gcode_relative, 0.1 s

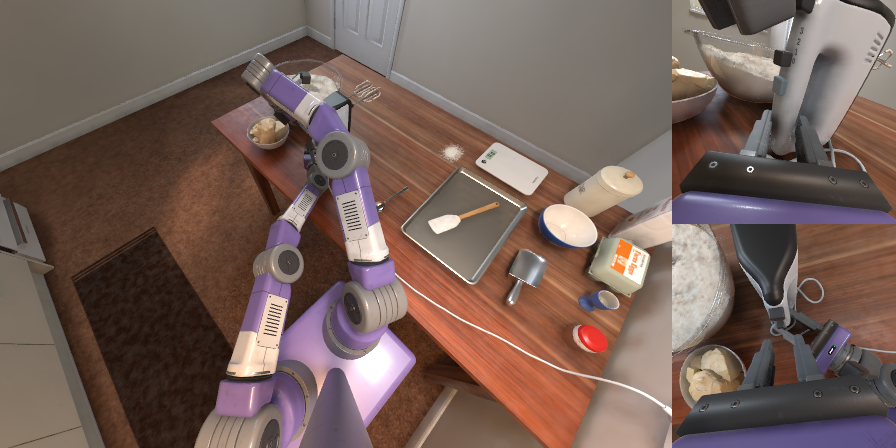R 564 -421 167, -1 -47 -88, -100 3 0, 29. L 559 -476 63, 70 -71 -9, -71 -70 0, 35. Camera 17 -45 690, 35 -33 -88, -69 -72 0

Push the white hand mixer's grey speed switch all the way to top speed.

T1 G91 G1 X0.3 Y-4.6 Z-5.5 A0.0 B0.0 C-0.2 S26.4
T2 G91 G1 X0.0 Y0.0 Z0.0 A0.0 B0.0 C0.0 S0.0
